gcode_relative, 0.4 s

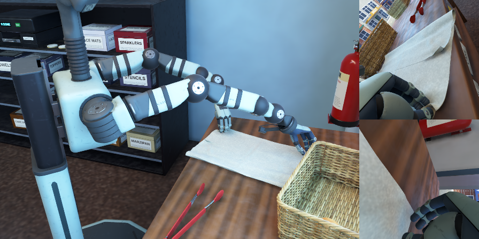R 741 -369 24, 14 -47 -87, 97 23 4, 17, tips 13 25 105, 18 56 106, 3 54 105, -11 54 102. L 568 -75 12, 0 -6 -100, 19 98 -6, 3, tips 14 -33 103, 17 -49 105, 3 -49 105, -11 -44 102. Camera -61 -1083 673, 36 81 -46, 91 -42 -4

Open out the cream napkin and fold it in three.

T1 G91 G1 X-0.3 Y6.7 Z2.5 A11.5 B3.0 C-9.4 S23.5
T1 M100 (thumb) -0.2 -3.2 0.0
T1 M100 (index) 0.0 2.1 0.0
T1 M100 (middle) 0.0 3.2 0.0
T1 M100 (ring) 0.0 2.3 0.0
T2 G91 G1 X0.0 Y0.0 Z0.0 A0.0 B0.0 C0.0 S5.5
